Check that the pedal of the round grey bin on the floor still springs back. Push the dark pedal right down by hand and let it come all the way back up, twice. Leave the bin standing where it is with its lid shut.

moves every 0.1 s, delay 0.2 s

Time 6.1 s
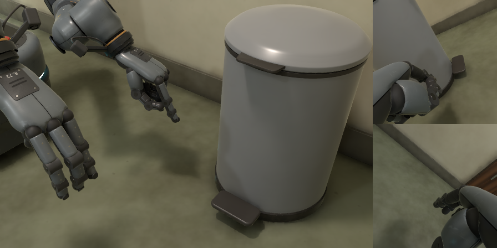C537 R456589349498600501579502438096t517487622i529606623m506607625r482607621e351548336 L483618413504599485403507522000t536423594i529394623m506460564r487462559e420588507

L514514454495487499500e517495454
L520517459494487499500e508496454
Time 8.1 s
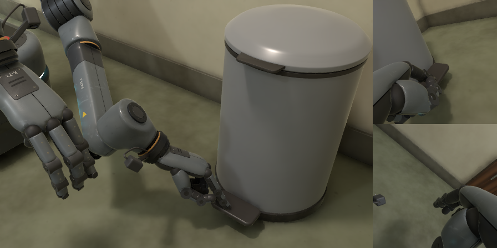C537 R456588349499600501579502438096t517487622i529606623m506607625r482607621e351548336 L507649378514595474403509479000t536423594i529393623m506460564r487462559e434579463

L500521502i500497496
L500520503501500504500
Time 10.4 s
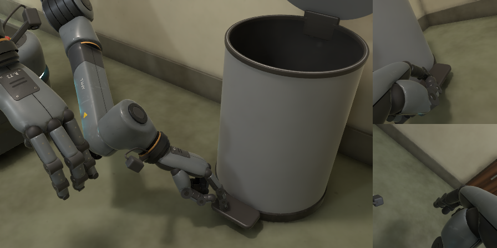C537 R456589349498600501579502438096t517487622i529606623m506607625r482607621e351548336 L507649379514596474403508479000t536423594i528401624m506460564r487462559e434579463

L500495500i501490497
L500499500i501491497
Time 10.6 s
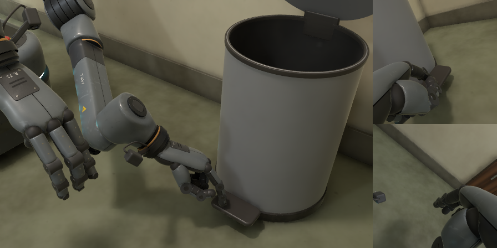C537 R456589349498600501579502438096t517487622i529606623m506607625r482607621e351548336 L507646379513596474402508479000t536423594i528401624m506460564r487462559e435579465

hold
hold
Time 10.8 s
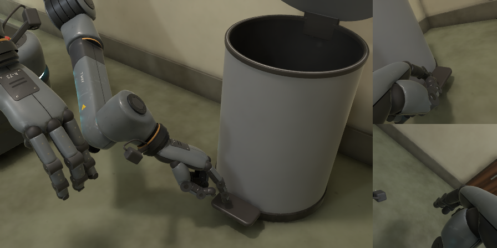C537 R456589349498600501578502438096t517487622i529606624m506607625r482607621e351548336 L507645379513596474403508479000t536423594i529394622m506460564r487462559e435579465

hold
Li500499500
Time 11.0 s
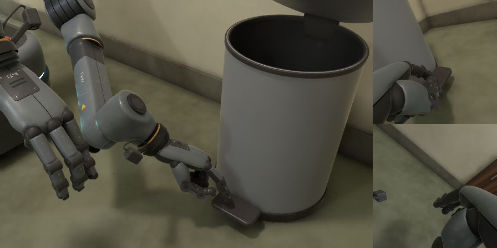C537 R456589349498600501578502438096t517487622i529606623m506607625r482607621e351548336 L507645379513596474403508479000t536423594i529391621m506460564r487462559e435579465

hold
hold
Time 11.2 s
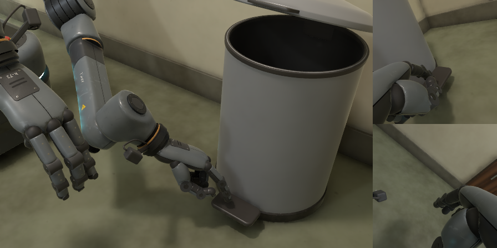C537 R456589349498600501578502438096t517487622i529606623m506607625r482607621e351548336 L507645379513596474402508479000t536423594i529391621m506460564r487462559e435579465

L500505500
L500511500
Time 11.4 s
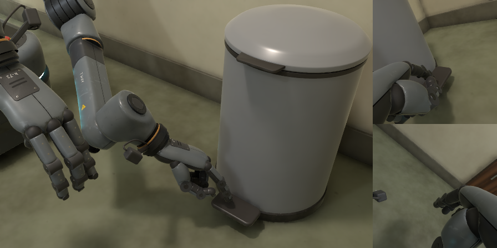C537 R456589349498600501578502438096t517487622i529606623m506607625r482607621e351548336 L507645379513596474402508479000t536423594i530390621m506460564r487462559e435579465

L500514500
L500514500
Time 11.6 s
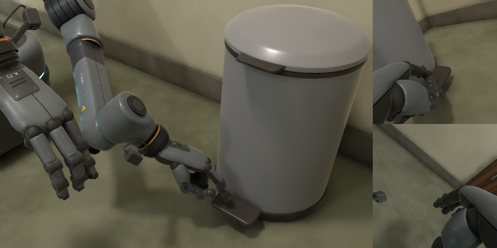C537 R456589349498600501579502438096t517487622i529606623m506607625r482607621e351548336 L507646379513596474402508479000t536423594i530390621m506460564r487462559e435579465

L501514500
L500516501i500501500
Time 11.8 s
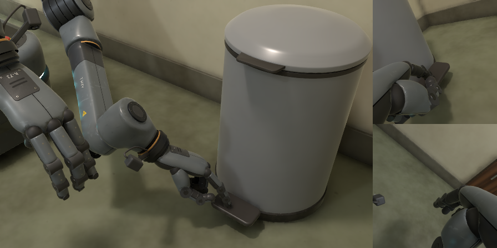C537 R456589349498600501579502438096t517487622i529606623m506607625r482607621e351548336 L507649379513596474402508479000t536423594i530389620m506460564r487462559e435579463

L499519502
R500501500 L500520503i499505502
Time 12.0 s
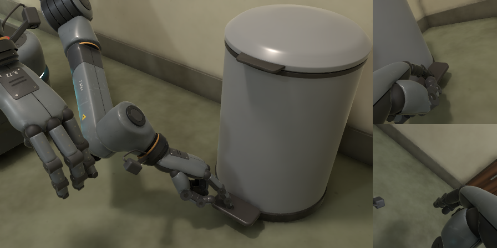C537 R456588349499600501579502438096t517487622i529606623m506607625r482607621e351548336 L507650378516595474403510479000t536423594i530386619m506460564r487462559e434579462

L501520503i499506502
L501520504i499510504
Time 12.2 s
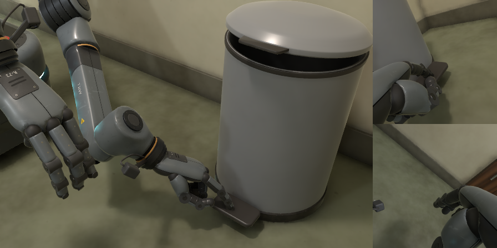C537 R456588349499600501579502438096t517487622i529606623m506607625r482607621e351548336 L507652378517595474403512479000t536423594i530383618m506460564r487462559e434579461

L500519504
L500518504i499512505
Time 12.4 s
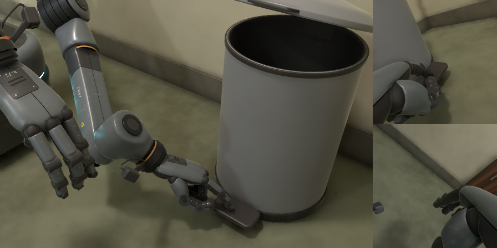C537 R456588349499600501579502438096t517487622i529606623m506607625r482607621e351548336 L507654378518595474403513479000t536423594i530383617m506460564r487462559e433578460

L500516504
Li499514506
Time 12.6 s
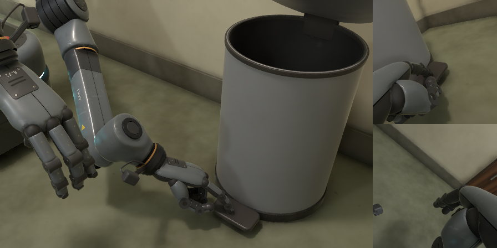C537 R456588349499600501579502438096t517487622i529606623m506607625r482607621e351548336 L507655378518595474403513479000t536423594i530383617m506460564r487462559e433578459

hold
L499509503i498515506
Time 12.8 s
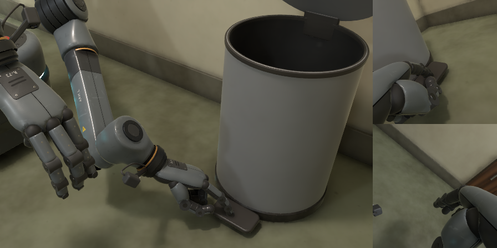C537 R456588349499600501579502438096t517487622i529606623m506607625r482607621e351548336 L507657378518595474403513479000t536423594i530384618m506460564r487462559e433578458

hold
Li499514505
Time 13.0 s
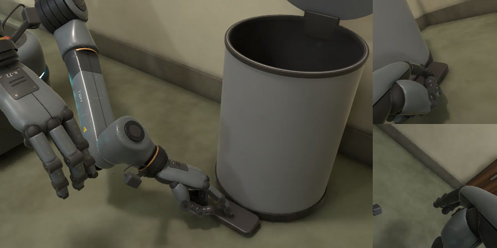C537 R456588349499600501579502438096t517487622i529606623m506607625r482607621e351548336 L507657378517595474403512480000t536423594i530385619m506460564r487462559e433578457

hold
L498506502i498514505
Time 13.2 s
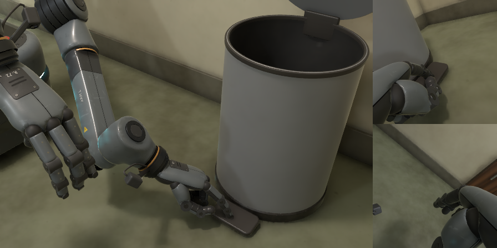C537 R456588349499600501579502438096t517487622i529606623m506607625r482607621e351548336 L508657378516595474403511480000t536423594i530386619m506460564r487462559e433577457

L498502502i498515505
L498495502
L499488502i499513504
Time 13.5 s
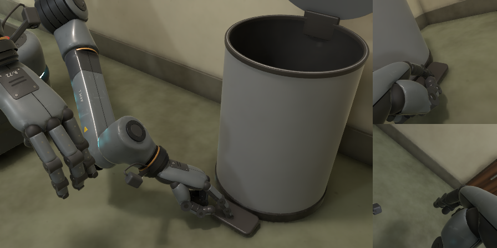C537 R456588349499600501579502438096t517487622i529606623m506607625r482607621e351548336 L508657378516595474403511480000t536423594i530387620m506460564r487462559e433577457

L500482501i499510502
L500478501i500502500
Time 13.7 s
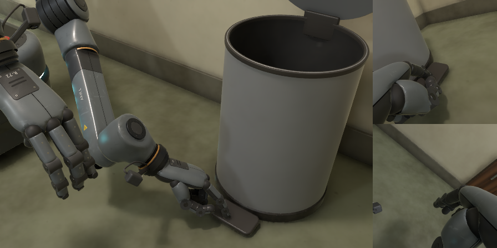C537 R456588349498600501579502438096t517487622i529606623m506607625r482607621e351548336 L507656378515595474403510479000t536423594i529394622m506460564r487462559e433578459

L500478501
L495475502i500498499
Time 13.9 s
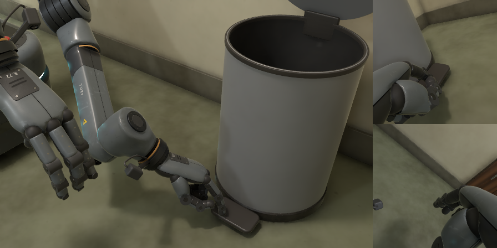C537 R456589349498600501578502438096t517487622i529606623m506607625r482607621e351548336 L507652378514596474403509479000t536423594i528401624m506460564r487462559e434579461

L489472505i501491498e502506519
L479471512i501489497e498510528
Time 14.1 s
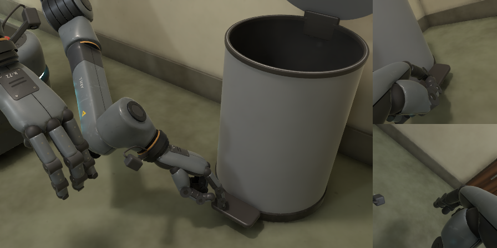C537 R456588349498600501579502438096t517487622i529606623m506607625r482607621e351548336 L507647379514596474403508479000t536423594i528402624m506460564r487462559e434580464

L471472520e494513535
L466475525e494510538
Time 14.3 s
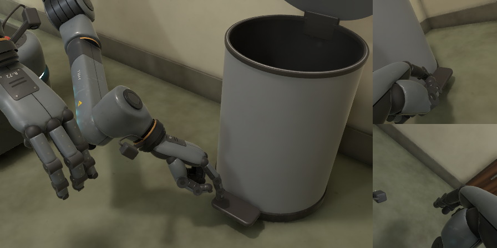C537 R456589349498600501579502438096t517487622i529606623m506607625r482607621e351548336 L505641380513596474403508479000t536423594i529399623m506460564r487462559e434581468

L464478526e500504539
L465483525e503500535
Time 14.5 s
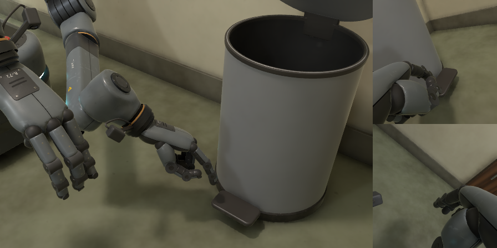C537 R456589349498600501579502438096t517487622i529606623m506607625r482607621e351548336 L499635384514596474403508479000t536423594i529392621m506460564r487462559e433584476

L469487523e506497530
L475491518e506496523
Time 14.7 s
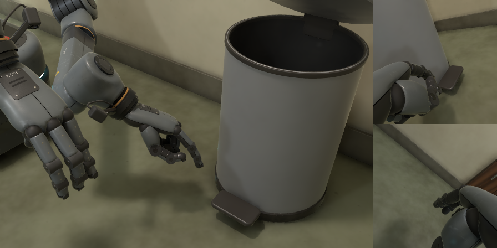C537 R456588349498600501579502438096t517487622i529606623m506607625r482607621e351548336 L491630389514596474403508479000t536423594i529391621m506460564r487462559e433585484

L482495513e498500514
L490498506
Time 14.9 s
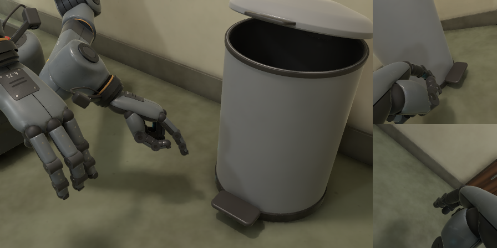C537 R456589349498600501579502438096t517487622i529606623m506607625r482607621e351548336 L484627394514596474403508479000t536423594i529391621m506460564r487462559e434585491

L497499502
hold
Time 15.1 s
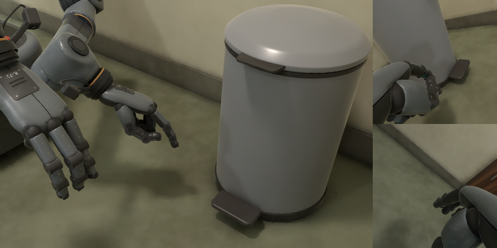C537 R456589349498600501579502438096t517487622i529606623m506607625r482607621e351548336 L480626397514596474403508479000t536423594i529391621m506460564r487462559e434584494

hold
hold
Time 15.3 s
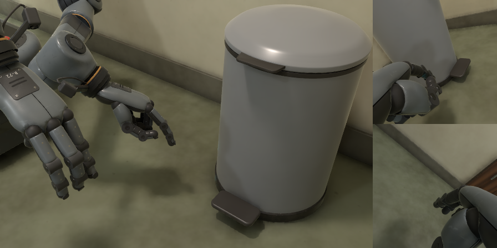C537 R456588349498600501579502438096t517487622i529606623m506607625r482607621e351548336 L479625398513596474403508479000t536423594i529391621m506460564r487462559e433585495

hold
hold
